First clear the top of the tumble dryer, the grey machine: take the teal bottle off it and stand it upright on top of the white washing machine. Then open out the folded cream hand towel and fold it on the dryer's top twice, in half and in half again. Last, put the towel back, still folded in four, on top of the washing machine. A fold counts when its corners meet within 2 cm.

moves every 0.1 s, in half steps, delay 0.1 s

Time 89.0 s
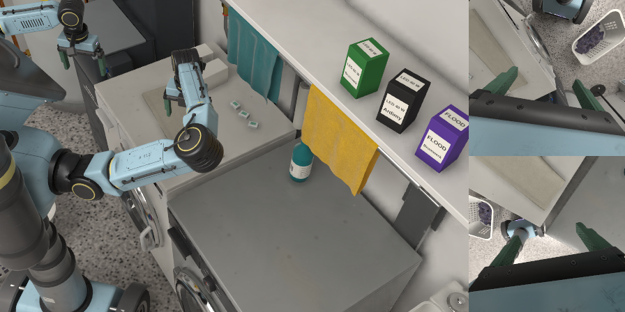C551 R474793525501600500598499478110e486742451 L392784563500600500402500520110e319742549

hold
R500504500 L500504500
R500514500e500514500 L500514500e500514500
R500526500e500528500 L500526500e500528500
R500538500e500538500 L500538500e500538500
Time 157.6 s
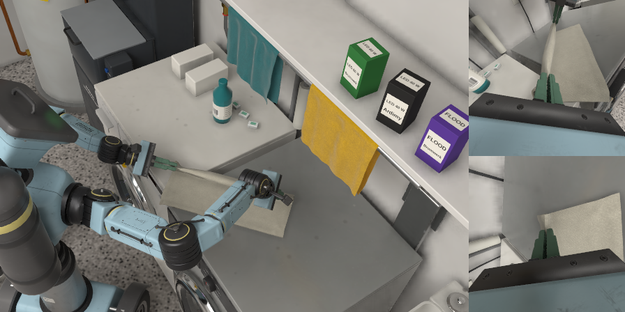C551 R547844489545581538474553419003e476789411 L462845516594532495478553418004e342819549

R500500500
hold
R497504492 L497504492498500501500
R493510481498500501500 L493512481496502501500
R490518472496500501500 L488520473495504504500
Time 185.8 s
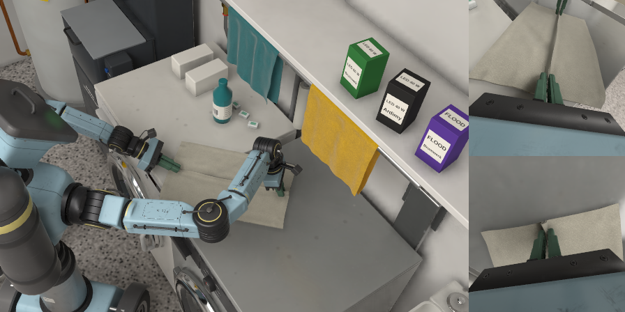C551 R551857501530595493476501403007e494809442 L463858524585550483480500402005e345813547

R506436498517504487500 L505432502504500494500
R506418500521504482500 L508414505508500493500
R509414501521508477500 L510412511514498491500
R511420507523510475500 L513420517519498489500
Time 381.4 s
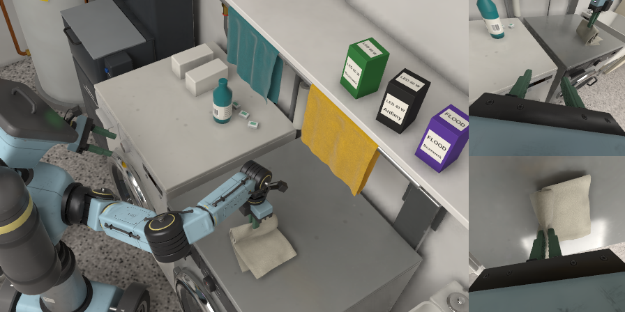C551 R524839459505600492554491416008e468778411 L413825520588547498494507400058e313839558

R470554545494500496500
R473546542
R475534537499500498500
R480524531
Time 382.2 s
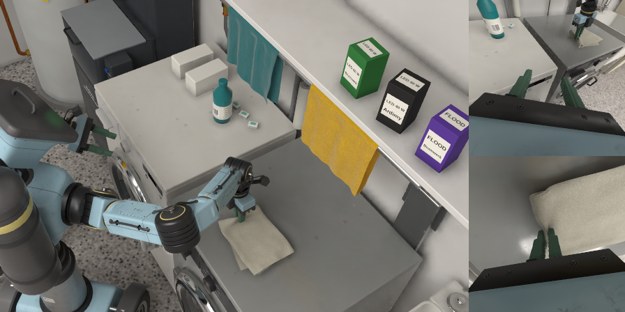C551 R516853473508599489553487417008e474779418 L413825520588547498494507400058e313839558

hold
hold
R502498499500500500518
R502496499
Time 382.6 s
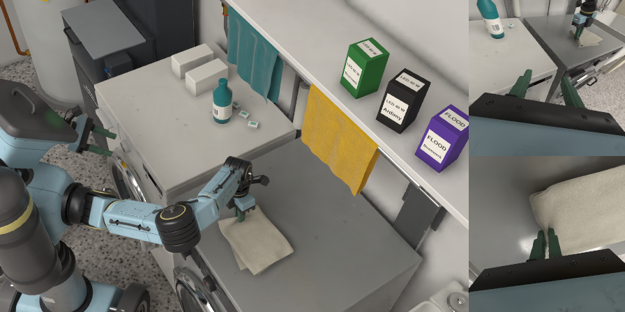C551 R515853473508599488553486417008e474779418 L413825520588547498494507400058e313839558

R500494500
R500492500
R499482503503500501500
R499470503505500502504
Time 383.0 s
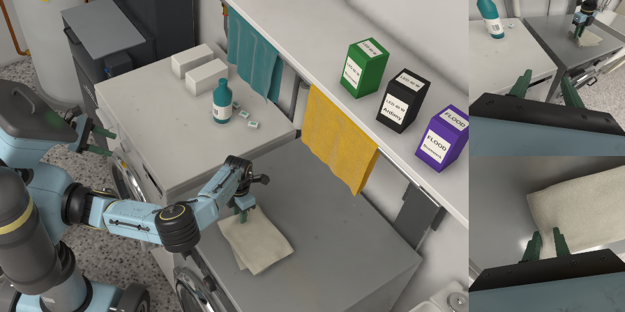C551 R516852473508599488554486417026e474778418 L413825520588547498494507400058e313839558

R502460495508500504500
R509456484508500505500
R521466460508500505500
R535480438506500504503
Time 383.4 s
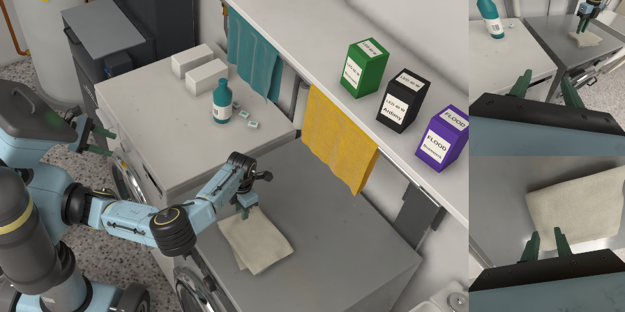C551 R517843471504600494554493416030e471778415 L413825520588547498494507400058e313839558

R542486425505500502500
R545488421505500502500
R545490421503500503500
R545496421503500503500
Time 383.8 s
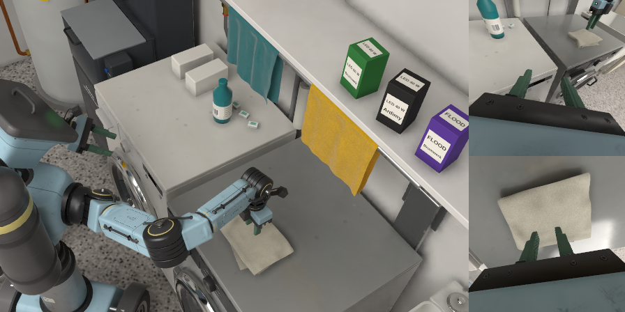C551 R526840455502600499554498416033e468780408 L413825520588547498494507400058e313839558

R540506430
R533516439
R524518455
R515514471
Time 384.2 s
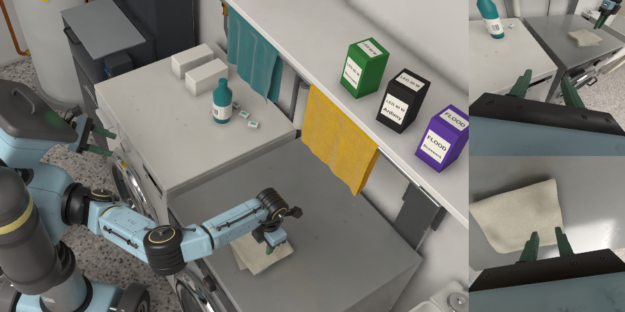C551 R533842440500600500554500416033e467784405 L413825520588547498494507400058e313839558

R508506486
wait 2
R500500500
R500502500
R503506501503500503500
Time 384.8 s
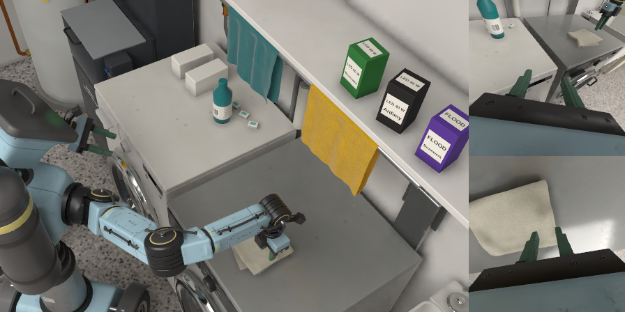C551 R535843438500600500554500416033e468785405 L413825520588547498494507400058e313839558

R506514504508498504500
R509522507511498507500
R510528509512498508497
R507532508509498507500
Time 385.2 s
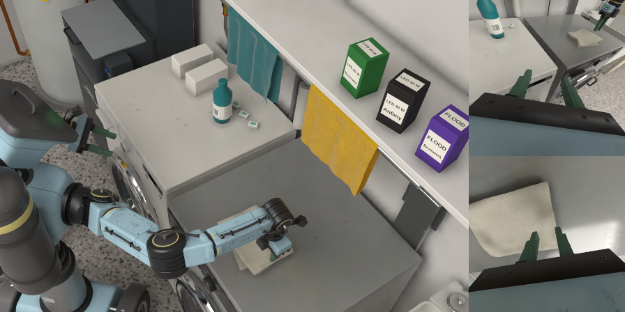C551 R536846438497600505555505417033e469788405 L413825520588547498494507400058e313839558

R504532505506498504500
R503528501
R500524500
R500514500
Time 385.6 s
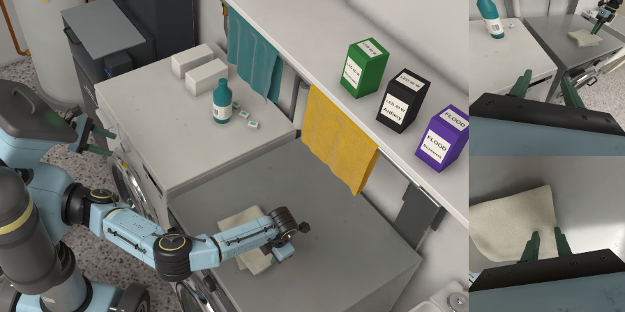C551 R537853439494599510555512418030e472792405 L413825520588547498494507400058e313839558

hold
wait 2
R500502500
R500504500
R500506500
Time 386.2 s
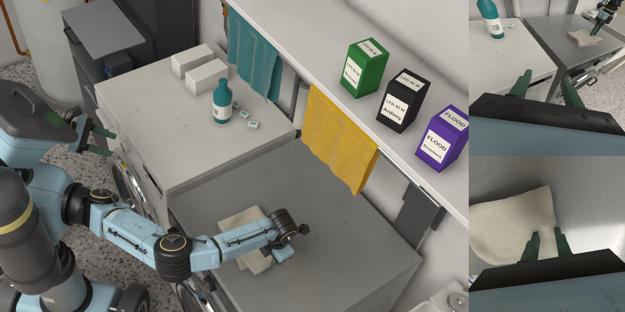C551 R537854439494599510556512418030e472793405 L413825520588547498494507400058e313839558

R500508500
hold
R500506500
R500506500
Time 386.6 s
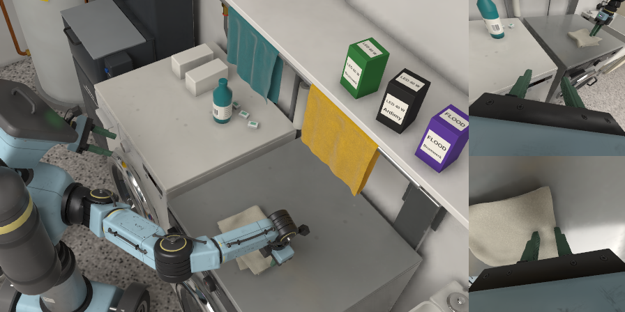C551 R537855439494599510555512418030e472793405 L413825520588547498494507400058e313839558

hold
hold
R498504501501500502490
R498506501501500502490
R499506498500500500490
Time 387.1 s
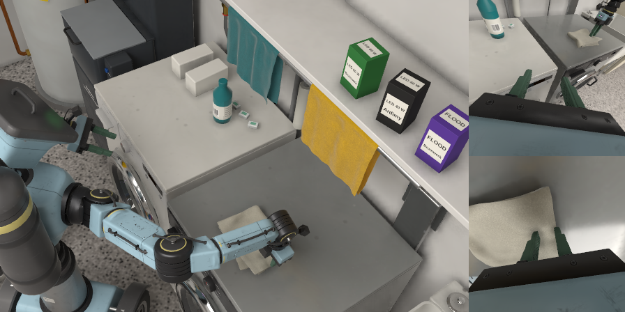C551 R537856440493599510555512418025e472793405 L413825520588547498494507400058e313839558

R501504497500500500490
R501506497498500501492
R502508499498500501494
R502506499500500500495
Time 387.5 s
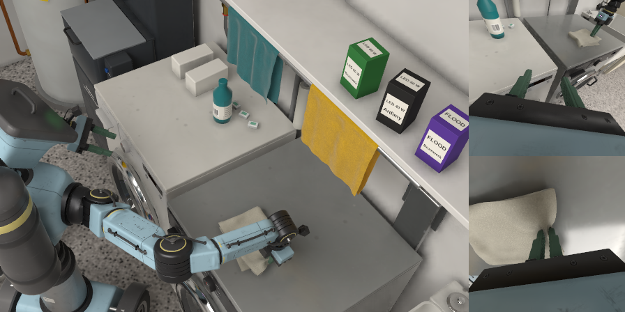C551 R537855440493599510555512418010e472793405 L413825520588547498494507400058e313839558

hold
hold
R500508500
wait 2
R501488502494500496500
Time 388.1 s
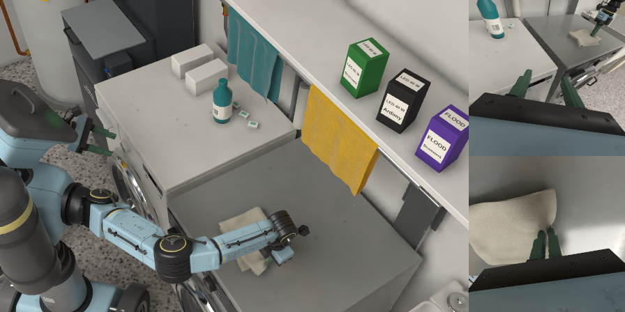C551 R537855440494599511555513418008e472793405 L413825520588547498494507400058e313839558

R497470503487502494500
R496452506484502491500
R496438508481502488500
R496432508478502487500
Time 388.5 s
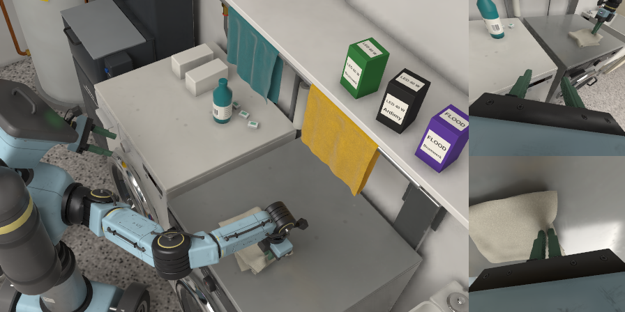C551 R537850440498600503555504417007e471789406 L413825520588547498494507400058e313839558

R495430508478502487500
R496428506477500485500
R496428506475500484500
R496424506472500483500
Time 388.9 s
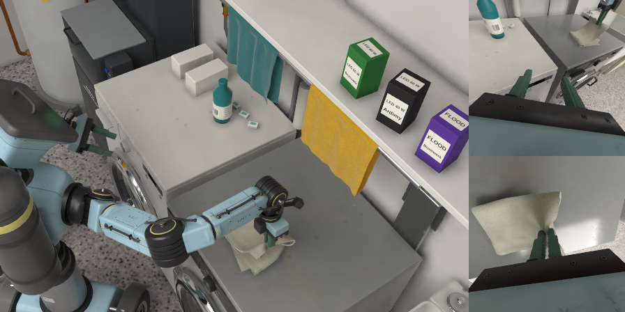C551 R536836442507599489554487417007e468779409 L413825520588547498494507400058e313839558

R498420507472500483500e487458528
R498418505472500481500e492468524
R497420503470500481500
R499418503469500480500
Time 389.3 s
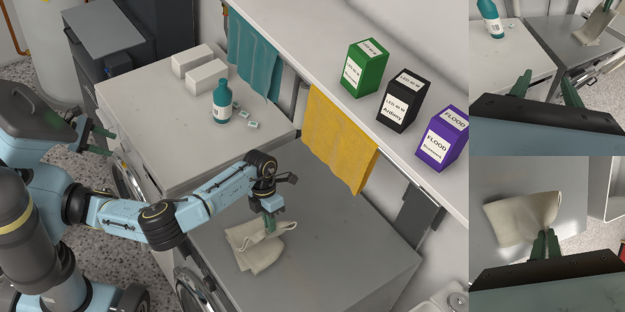C551 R535819443519593469550464422007e465770415 L413825520588547498494507400058e313839558

R498418505469500480500e488466530
R499412503472500481500e493476526
R502410499472500483500
R502408495475500486500
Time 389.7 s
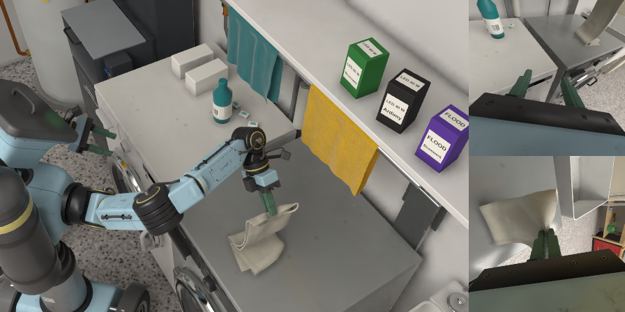C551 R535799444534578447542438434007e463763421 L413825520588547498494507400058e313839558

R504410494480500486500
R507412491483500489500e495484521
R508414488486500490500e501490519
R510416486488500492500
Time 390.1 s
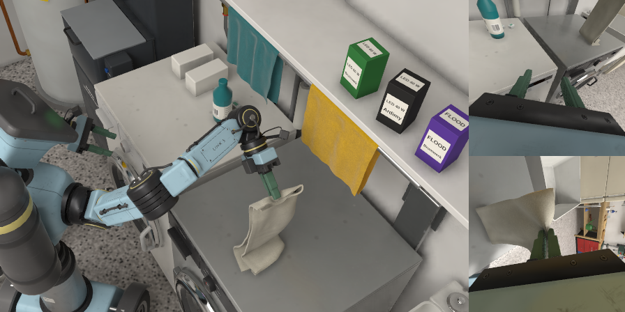C551 R535779443540566436535424445007e460757427 L413825520588547498494507400058e313839558

R510414486488500492500
R508414488488500492500
R508422488488500492500
R507436491489500493500
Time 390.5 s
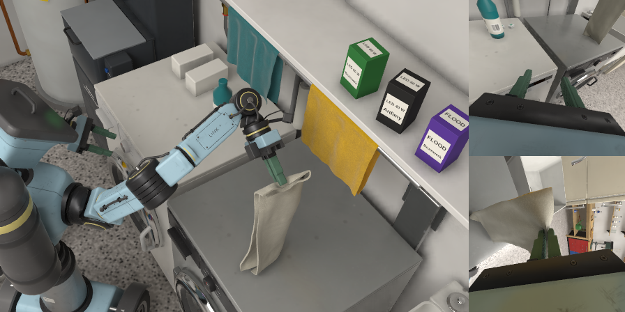C551 R537761440544558431531419451006e459754433 L413825520588547498494507400058e313839558

R504456494492500495500
R503478497
R501492497
hold
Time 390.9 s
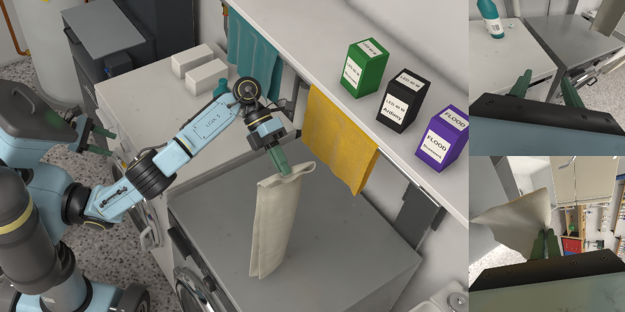C551 R538751438545553428528415455006e458752438 L413825520588547498494507400058e313839558

hold
hold
hold
hold
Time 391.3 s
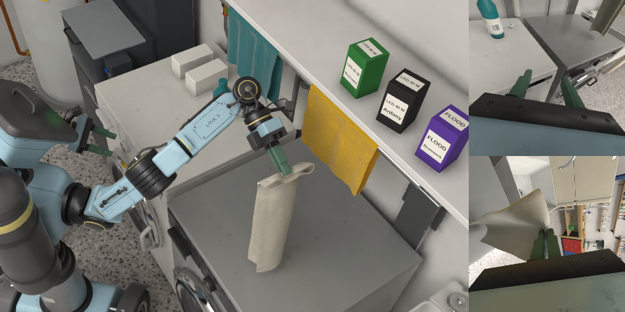C551 R538750438546553428528415455006e458752438 L413825520588547498494507400058e313839558

hold
hold
hold
hold
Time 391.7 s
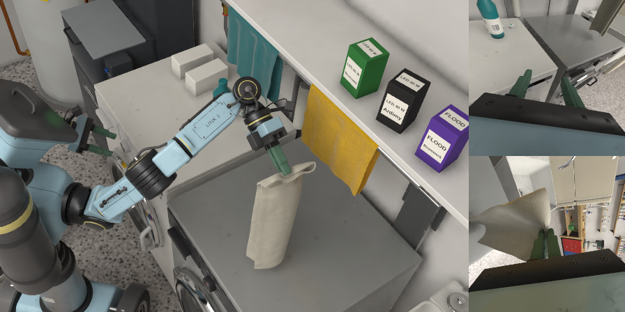C551 R538750438546553428528415455006e458752438 L413825520588547498494507400058e313839558

hold
hold
hold
hold
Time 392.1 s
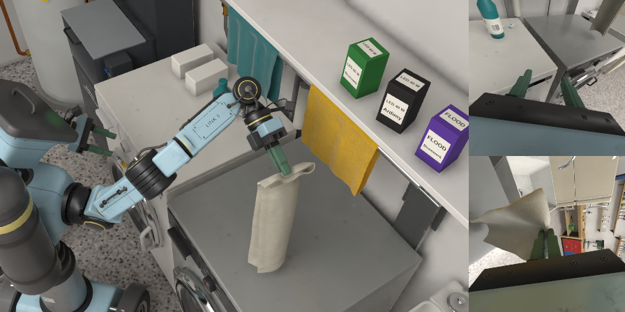C551 R538750438546553428528415455006e458752438 L413825520588547498494507400058e313839558

hold
hold
hold
hold
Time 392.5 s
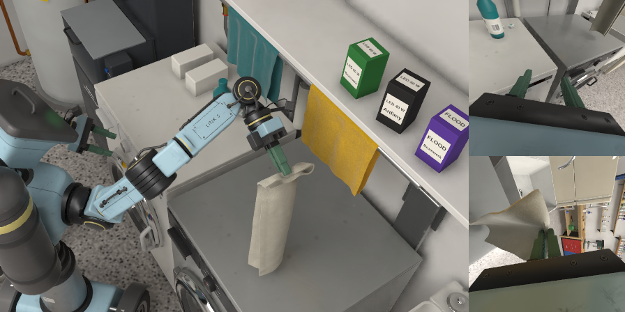C551 R538750438546553428528415455006e458752438 L413825520588547498494507400058e313839558

hold
hold
hold
hold
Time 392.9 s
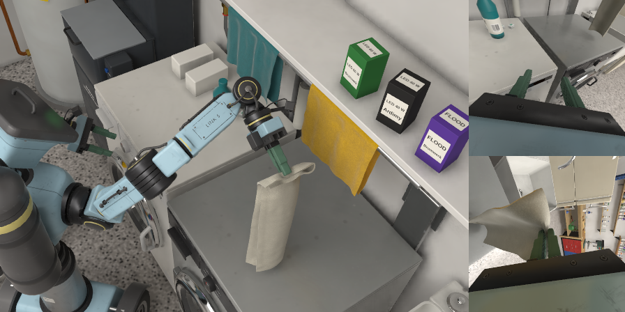C551 R538750438545553428528415455006e458752438 L413825520588547498494507400058e313839558

hold
hold
hold
hold
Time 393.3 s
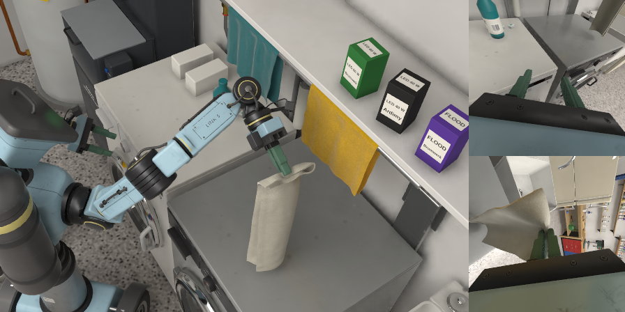C551 R538750438545553428528415455006e458752438 L413825520588547498494507400058e313839558

hold
hold
hold
hold
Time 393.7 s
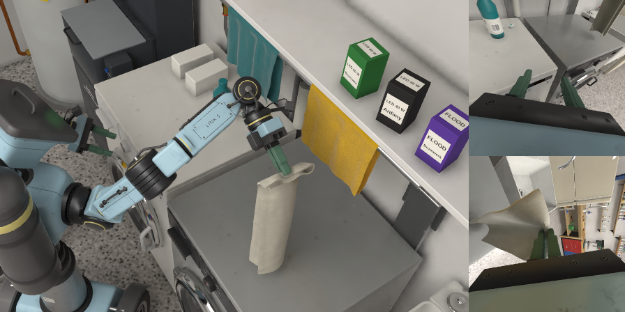C551 R538750438545553428528415455006e458752438 L413825520588547498494507400058e313839558

hold
hold
hold
hold
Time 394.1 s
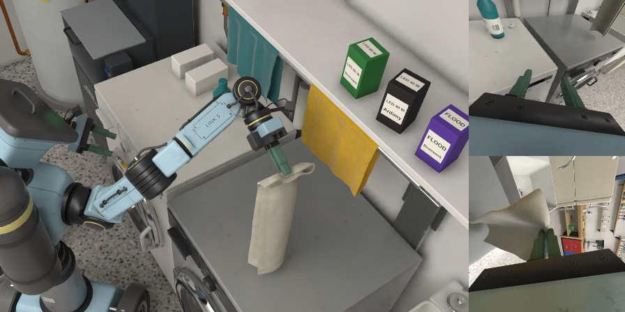C551 R538750438545553428528415455006e458752438 L413825520588547498494507400058e313839558

hold
hold
hold
hold
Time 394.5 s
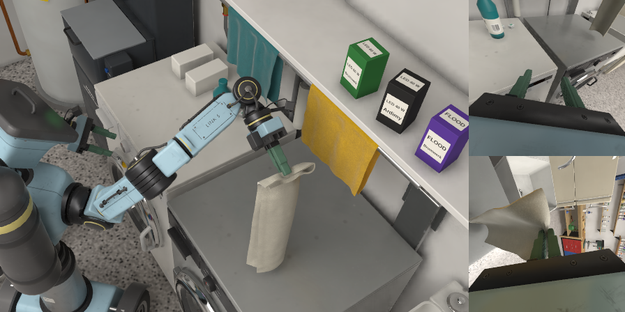C551 R538750438545553428528415455006e458752438 L413825520588547498494507400058e313839558

hold
hold
hold
hold
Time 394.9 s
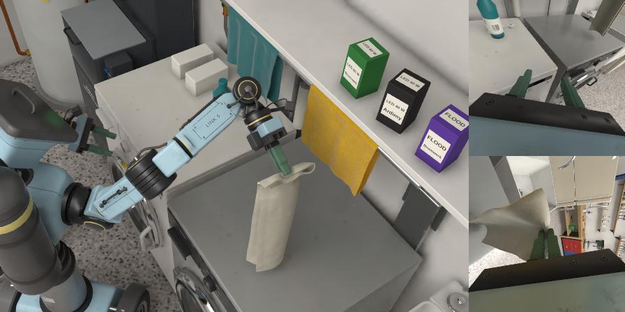C551 R538750438546553428528415455006e458752438 L413825520588547498494507400058e313839558

hold
hold
hold
hold
R500500500 L500498500
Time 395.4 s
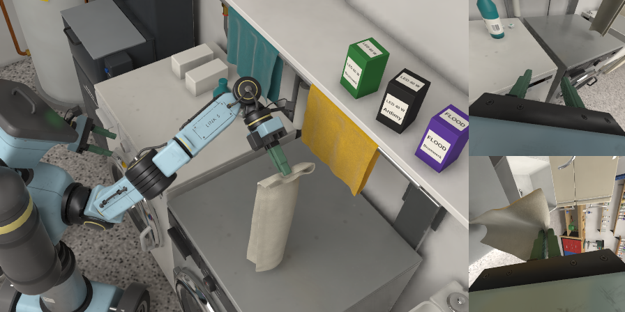C551 R538750438545553428528415455006e458752438 L413825520588547498494507400058e313839558

Re505500492 L500494500
R500502500 L500488500
Re501488487 L500484500e500482500
Re501480485 L500478500e500478500
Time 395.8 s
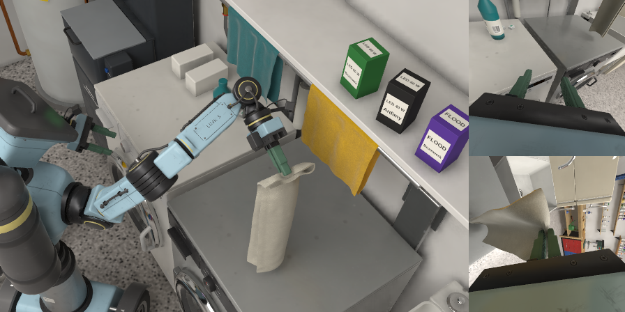C551 R538751438545553428528415455006e459752437 L413824520588547498494507400058e313838558

Re500476483 L500474500e500472500
Re502476482 L500472500e500470500
Re504474482 L500466500e500466500
Re503472480 L500462500e500462500
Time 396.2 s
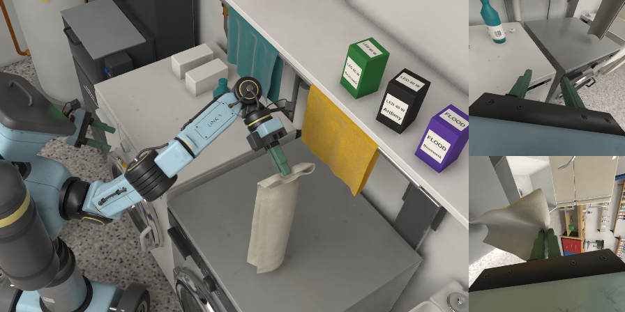C551 R538751438546552428528415456006e459747433 L413817520588547498494507400058e313832558

R500502500e504470482 L500460500e500460500
Re504470482 L500458500e500458500
Re505470483 L500458500e500458500
Re505470483 L500458500e502458499
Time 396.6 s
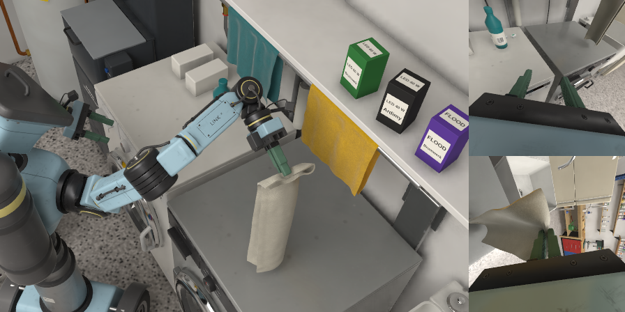C551 R538751438546552428528415456006e460741429 L413808520588547498494507400058e313823558

Re505470485 L500456500e502458499
R500500500e505470485 L500458500e500458500
Re505470485 L500460500e500458500
Re506470487 L500462500e500460500
